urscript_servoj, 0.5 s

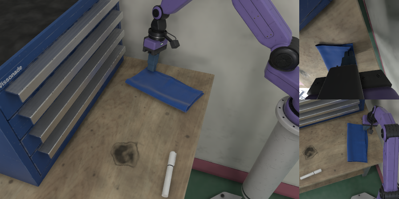R joints 41 -28 44 93 20 44 -11, 531 -131 26, 7 23 -97, -27 -93 -24, 2. Camera 283 639 668, 22 -66 -71, -95 -32 0
servoj([0.7144, -0.4940, 0.7636, 1.6191, 0.3498, 0.7706, -0.1904])
rq_move(248)

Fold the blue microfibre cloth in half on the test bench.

servoj([0.7146, -0.4917, 0.7549, 1.6181, 0.3462, 0.7803, -0.1873])
rq_move(186)
